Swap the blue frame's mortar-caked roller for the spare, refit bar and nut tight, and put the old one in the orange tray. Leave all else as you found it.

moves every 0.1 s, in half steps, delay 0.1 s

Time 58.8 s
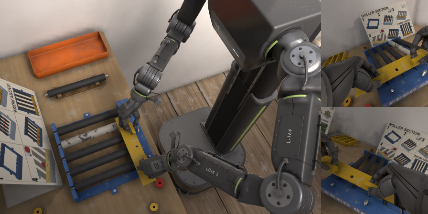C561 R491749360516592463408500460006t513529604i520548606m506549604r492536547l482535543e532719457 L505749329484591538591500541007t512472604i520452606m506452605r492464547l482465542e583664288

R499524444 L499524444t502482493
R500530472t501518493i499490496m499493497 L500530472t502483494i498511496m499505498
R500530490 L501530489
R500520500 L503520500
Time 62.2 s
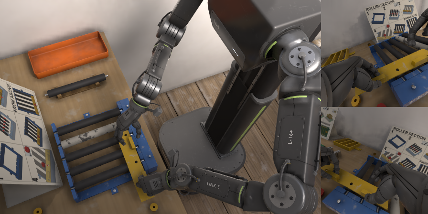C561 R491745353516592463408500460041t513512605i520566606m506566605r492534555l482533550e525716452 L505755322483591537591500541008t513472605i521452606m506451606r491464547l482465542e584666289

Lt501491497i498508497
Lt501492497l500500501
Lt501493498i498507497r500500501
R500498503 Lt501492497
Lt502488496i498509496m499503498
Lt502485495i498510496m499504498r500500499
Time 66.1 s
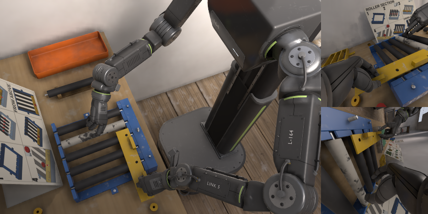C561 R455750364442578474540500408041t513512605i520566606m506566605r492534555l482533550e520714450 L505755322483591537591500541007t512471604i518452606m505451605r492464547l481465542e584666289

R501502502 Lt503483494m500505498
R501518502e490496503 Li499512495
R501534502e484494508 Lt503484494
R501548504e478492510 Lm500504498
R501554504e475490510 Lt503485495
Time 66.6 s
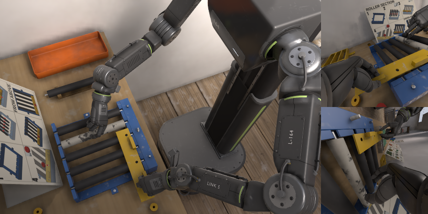C561 R456754364442578475540500408041t513512605i520566606m506566605r492534555l482533550e518713451 L505755322483591537591500541007t512472604i520453606m505451605r492464547l481465542e584666289

R501554504e475488507
R501546504e475488505 Lt502484495
R501530504
hold
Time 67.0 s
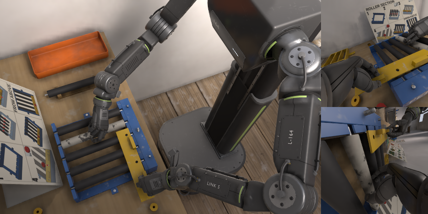C561 R455762364442578475540500408041t513512605i520566606m506566605r492534555l482533550e514712452 L505755322483591537591500541007t512472604i520453606m505451605r492464547l481465542e584666289

hold
Lt502485495i498511496m500503499
Lt502486495
Li498510496
Rm500502501 Lt502487496m500503499
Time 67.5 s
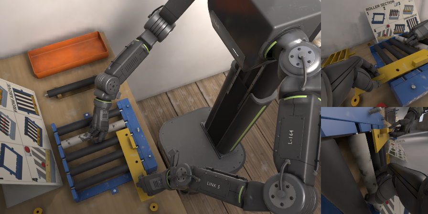C561 R455764364442578474540500408040t513512605i520566606m505565605r492534555l482533550e514711453 L505755322483591537591500541007t512472604i520453606m506451605r492464547l481465542e584666289

Rt500506500i500494500m500496500 Lt502488496m500502499
Rt500510500i500490500m500495500
Rt500505500i500494500m500495500
Rt500505500i499495500m500495500
Rt500500499i499498500m500497500 Lt502487495m500503499
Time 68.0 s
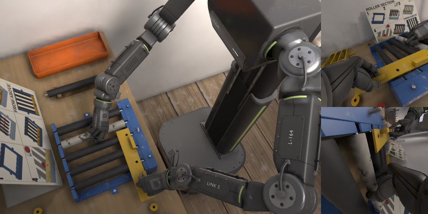C561 R455764364442578474540500408028t513519605i520559606m505560605r492534555l482533550e514711453 L505755322483591537591500541008t512472604i520453606m506451605r492464547l481465542e584666289

Rt501508498i499494499m500497499 Lt502486495
Rt501516496i499491498m500494498r500500497l500500498 Li497511496
Rt502521494i499489497m500492497 Lt503484494i497512495m499504498
Rl501500498 Lt503483494m499505498
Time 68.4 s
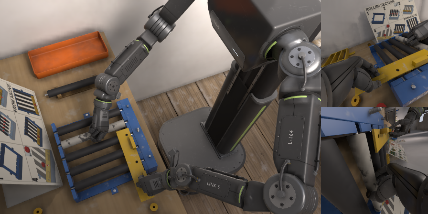C561 R455764364442578475540500408024t513521604i520557606m505558605r492534554l482533549e514711452 L505755322483591537591500541007t512472604i519452606m506451605r492464547l481465542e584666289

Rt502521493i499487496m499490496r500500498l501501498
R503488503t502520494r500500498 Lt503482494
R503470503r500500498l500500498
R501444504500500500500 Lt503483494
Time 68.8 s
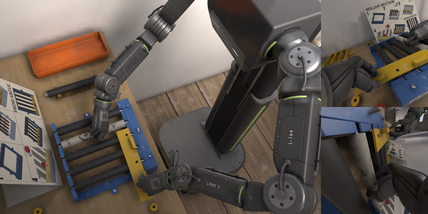C561 R455763364442578475540500408023t513521604i521557606m505558605r492534551l483533546e514712453 L505755322483591537591500541007t512472604i519453606m505451605r492464547l481465542e584666289

R499422508i498489497m500492498r500500498l500500498 Lt503484494
R491420530503502500500t501518495m500493498r500500498 Lt503485495m500504499
R476442566506502501500i498490497r500500498l500501498 Lt503486495i498511496m500503499
R463472600507504502500t500516496m500493498r500501498
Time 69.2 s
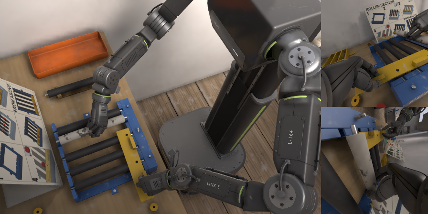C561 R455752367442578476540501408024t513521604i521557606m505558605r492534549l482533544e513711459 L505755322483591537591500541007t512472604i519453606m505451606r492464547l481465542e584666289

R455492622510506502500m500494498 Lt502487496i499510496
R453504629510508502500t500515496i498491497l500501499 Lt502488496m500503499
R451506630510508502500r499501499 Lm500502499
R451506627508508504500i499491498 Lt502489496
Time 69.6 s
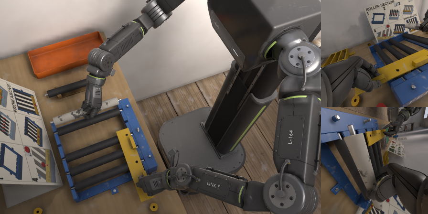C561 R447750386440578482537506407024t512520604i520557605m506558605r492535547l482535543e511708472 L505755322483591537591500541007t512472604i520453606m505451606r492464547l481465542e584666289

R453508629511506504500t501517495i499490498m499493498e498478564
R453506629511506504500t501519494i499489497r500501500 Lt502488496
R453508629511506504500t501518495 Lt502485495i497511496m500503499
R451508627510508502500t501517495i498490497 Lt503482494i497512495m500505498
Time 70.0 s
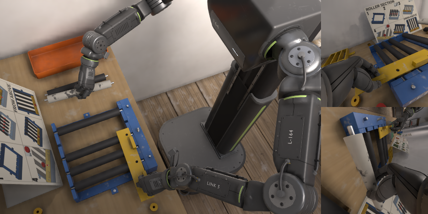C561 R438752408438578488533512406024t512521604i521557606m505558605r491536547l482535543e510704484 L505755322483591537591500541008t513472604i520453606m506451605r492464547l481465542e584666289

R451506627510508502500
R451506627510508502500t501516496m500493498 Lt503483494
R453506629511508504500 Lt503484494m499504498
R454508627511508504500 Lt503485495i498511496m499503499
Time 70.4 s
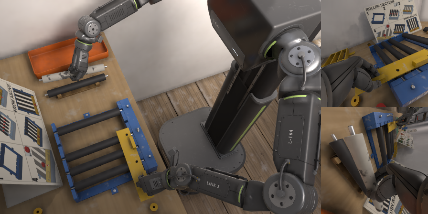C561 R429754429437577495529518406024t512521604i520557606m505558605r491536547l482535543e510699492 L505755322483591537591500541007t513472604i520453606m506451605r492464547l481465542e584666289

R454506627509508505500 Lt502486495
R456506623508506504500
R457506618508506504500 Lt502487496
R465504593508506501500 Lt502488496i497510496m500502499
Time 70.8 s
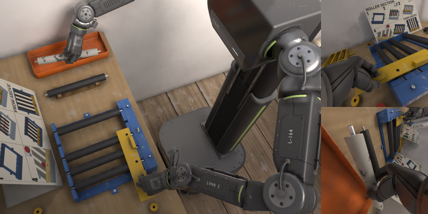C561 R420755451435576501525523406024t512521604i520557606m505558605r491536547l482535543e508695495 L505755322483591537591500541007t513472604i521453606m505451606r492464547l481465542e584666289

R480500555
Lt502489496i498509496
Rt501515496m500494498
R503496500501500502500 Lt503487496
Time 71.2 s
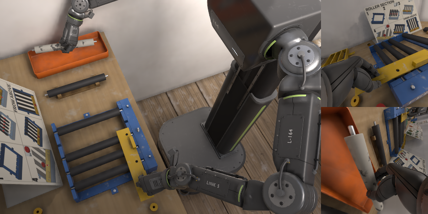C561 R416756460435576505523526406024t512521604i520557606m505558605r491536547l482535543e507694495 L505755322483591537591500541008t512472604i520453606m505451605r492464547l481465542e584666289

Lt503483494i498511495m500504498
Lt503480493i497513495m500506498
R503500500
R504518499 Li497514494
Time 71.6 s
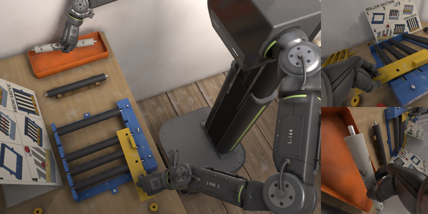C561 R416756460434575505523526406024t512521604i520557606m505558605r491536547l482535543e507694495 L505755322483591537591500541007t513472604i520453606m506451606r492464547l481465542e584666289

R503536497 Lt503482493i497513494
R503552497498502501500 Lt503485495i497512495m499504498
R503556497 Lt502487496i497510496m499502499
R504554499 Lt503488496i499509496
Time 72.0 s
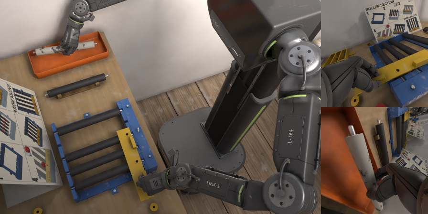C561 R416763460434575505522526406024t512521604i520557606m505558605r491536547l482535543e506697490 L505755322483591537591500541007t512472604i519453606m506451606r492464547l481465542e584666289

R504544499
R504526499 Lt503489497i499509497
Lt503487496i498510496m500503498
Lt502486495i497511496m500504498
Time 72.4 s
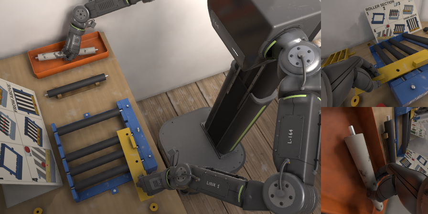C561 R416770460434575505522525406024t512521604i520557606m505558605r491536547l482535543e505699486 L505755322483591537591500541008t513472604i520453606m505451606r492464547l481465542e584666289

hold
Li498511496
Lt503485495
R503500500t501508498i500495499m500497499
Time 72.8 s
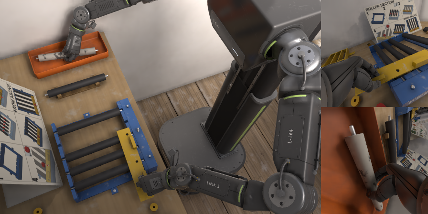C561 R416770460434575505522526406024t512521604i520557606m505558605r491536547l482535543e505699486 L505755322483591537591500541007t512472604i520453606m505451605r492464547l481465542e584666289

Rt500501500i501500500m500499500
Rt500499500i500501500m500501500
Rt500499500i500502500m500502500 Lt503486495
Rt500499500i500503500m500503500
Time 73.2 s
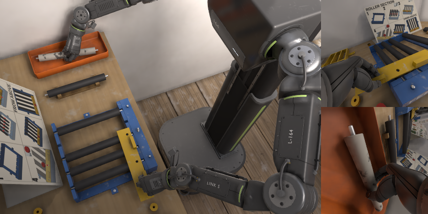C561 R416770460434575505522525406027t513518605i520557605m505559605r491536547l482535543e505699486 L505755322483591537591500541007t513472604i520453606m505451605r492464547l481465542e584666289

Rt500499500i500504500m500504500
Rt500493500i500512500m500508500r500498502l500499503
Ri500513500m500506500r500498503
Rt500496500i501513500r500498506l500499505
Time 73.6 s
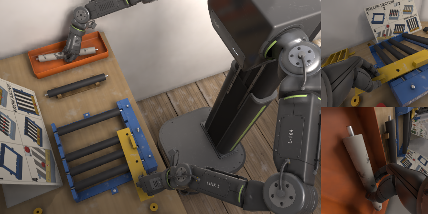C561 R417770460434575505522526406036t513514605i519561605m505565605r492535548l482534544e505699486 L505755322483591537591500541007t513472604i520453606m505451605r492464547l481465542e584666289

Ri501511500
R500500500l500500501
Ri502509500r500500502l500500501
Rr500500502l500500501
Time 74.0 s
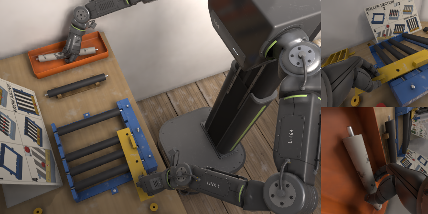C561 R416770460434575505522525406043t512511605i519567605m505567605r492534553l481534548e505698486 L505755322483591537591500541007t513472604i520453606m505451605r492464547l481465542e584666289

hold
R502490499i502507501l501500501
R503470500i503506501
R503444497
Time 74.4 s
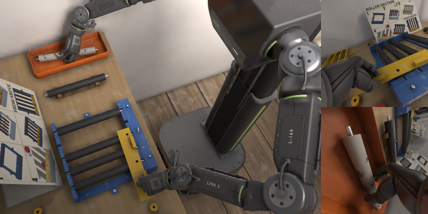C561 R416768460434575505522525406046t512511605i521573606m505567605r492534555l482534549e505698487 L505755322483591537591500541007t513472604i520453606m505451605r492464547l481465542e584666289

R506424495500498500500i500497500l500500501
R514424470494496499500i498494500
R526446437487490497500i498494500l500499501
R538470404482486494500
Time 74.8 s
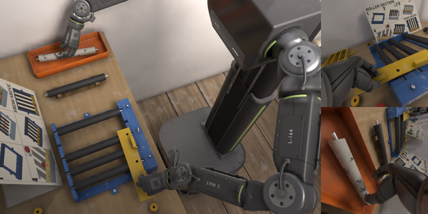C561 R418757455434576502524523406043t512511605i520569606m505567605r492534555l482533550e508696494 L505755322483591537591500541007t513472604i520453606m505451605r492464547l481465542e584666289

R544486387479484494500
R548494378477482493500
R548496378477482493500
R547498387477482493500
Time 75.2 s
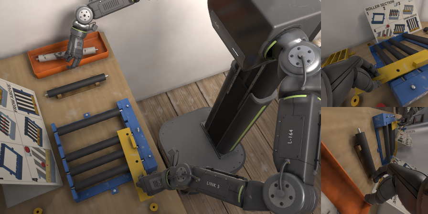C561 R426756435438577487534511406043t512511605i520567606m505567605r492534555l482533550e509700490 L505755322483591537591500541007t513472604i520453606m505451605r492464547l481465542e584666289

R542496399479484494500
R532498425485488494500
R519498456
hold
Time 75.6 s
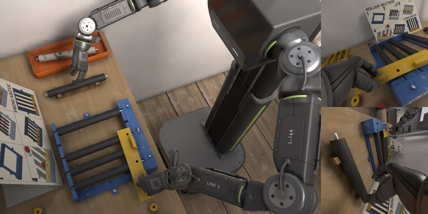C561 R432755421442578475541501409043t512511605i520567606m505567605r492534555l482533550e510703485 L505755322483591537591500541007t513472604i520453606m505451605r492464547l481465542e584666289

hold
hold
hold
R503518503
R503538503498502501500
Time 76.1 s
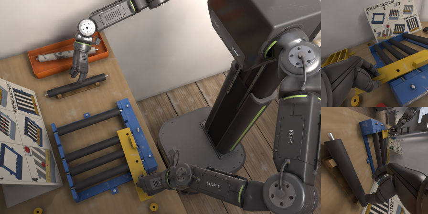C561 R432756420443578474541500409043t512511605i520567606m505567605r492534555l482533550e510703484 L505755322483591537591500541007t513472604i520453606m505451605r492464547l481465542e584666289

R503554503
R503558503
R503554503
R503546500
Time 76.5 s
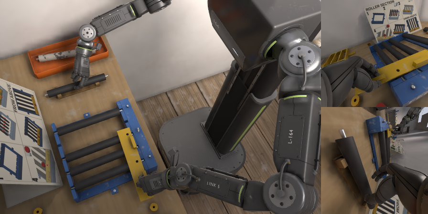C561 R432765421442577474540499408043t512511605i520567606m505567605r492534555l482533550e510705479 L505755322483591537591500541007t513472604i520453606m505451605r492464547l481465542e584666289

R503530500
hold
hold
hold
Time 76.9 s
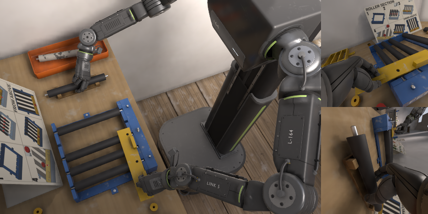C561 R432769421442577474540500408043t512511605i520567606m505567605r492534555l482533550e510706477 L505755322483591537591500541007t513472604i520453606m505451605r492464547l481465542e584666289

Rt500502500i500497500m500497500
Rt500508500i500491500m500491500
Rt500506500i500494500m500494500
Rt500507499i500497499m500497499l500500499
Rt500501500i500497500m500498500l501500500
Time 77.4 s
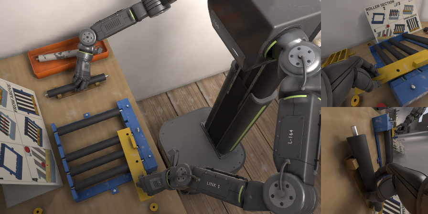C561 R432769421442577474540500408029t513518605i520560605m505560605r492534555l482533550e510706477 L505755322483591537591500541007t513472604i520453606m505451605r492464547l481465542e584666289

Rt500504500i500495500m500496500
Rt500504499i500498500m500498500
Rt501513497i499495498m500495498r500500498l500500498
Rt502520494i499491497m499492497
